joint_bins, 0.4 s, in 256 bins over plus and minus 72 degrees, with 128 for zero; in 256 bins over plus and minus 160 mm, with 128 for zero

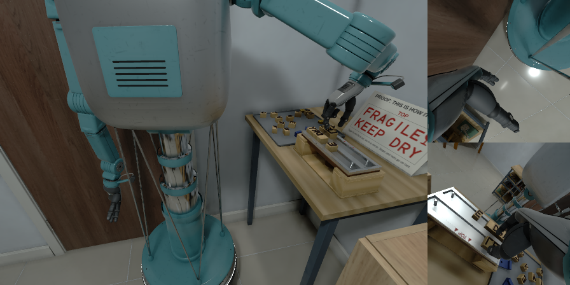R joints -56 41 53 94 89 -106 -139, 33 -535 927, 1 -1 -100, -26 96 -1, 19, tips 15 23 124, 15 71 126, 6 43 74. L joints -9 4 -9 24 -6 -31 28, -74 279 542, -82 -3 -57, -54 -29 79, 96, tips 15 12 123, 21 -106 124, 4 -106 125. Torso joints 418. Base. Camera -648 -204 1268, 85 8 -52, 8 -100 -3

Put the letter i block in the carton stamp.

129 129 130 130 130 126 133 52 128 128 128 128 128 128 128 128 128 128 128 128 128 128 128 128 255 128 128 128 128 128 128 128 128 128 128 128 128 128
